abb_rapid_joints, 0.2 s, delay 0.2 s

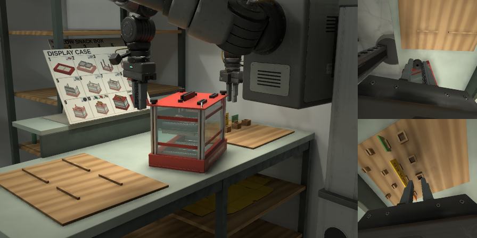R joints 100 24 -123 64 -68 21 41, 642 -318 147, 0 0 -100, -100 0 0, 20. L joints 122 48 -119 135 -72 11 78, 398 311 235, 1 0 -100, 100 -8 1, 23. Torso joints 806. Base. Camera -587 957 454, 76 -61 -22, -63 -78 0
T_ROB_R: MoveAbsJ [100.4,24.3,-123.2,64.0,-67.7,20.9,41.1], vmax, fine, tool0;
T_ROB_R: g_MoveTo 20.2;
T_ROB_L: MoveAbsJ [121.9,48.1,-119.2,134.6,-72.2,11.3,78.5], vmax, fine, tool0;
T_ROB_L: g_MoveTo 22.8;
Set_torso [806.1];
Set_base [0.0,0.0,0.0];

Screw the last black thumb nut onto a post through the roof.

T_ROB_R: MoveAbsJ [100.5,24.4,-123.2,64.1,-67.7,20.9,41.2], vmax, fine, tool0;
T_ROB_L: MoveAbsJ [125.2,44.4,-117.1,134.9,-71.8,16.2,93.0], vmax, fine, tool0;
T_ROB_L: g_MoveTo 17.9;
